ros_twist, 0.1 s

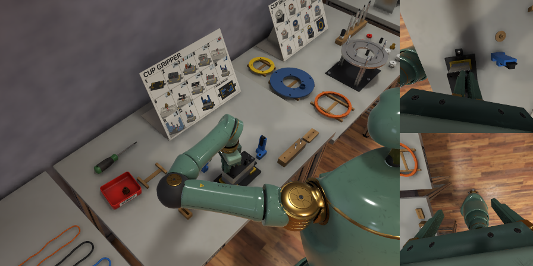R 329 -360 233, 0 0 -100, -77 -64 0, 110. L 388 316 99, 0 0 -100, 99 16 0, 8. Base. Camera -325 598 1184, 62 -17 -76, -26 -97 0

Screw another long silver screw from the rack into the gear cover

right_twist: {linear: {x: 0.000, y: 0.000, z: 0.000}, angular: {x: 0.00, y: 0.00, z: 0.00}}
right_gripper: {position: 0.110}
left_twist: {linear: {x: 0.005, y: 0.005, z: -0.009}, angular: {x: -0.01, y: 0.00, z: -1.92}}
left_gripper: {position: 0.000}
cmd_vel: {linear: {x: 0.000, y: 0.000}, angular: {z: 0.00}}
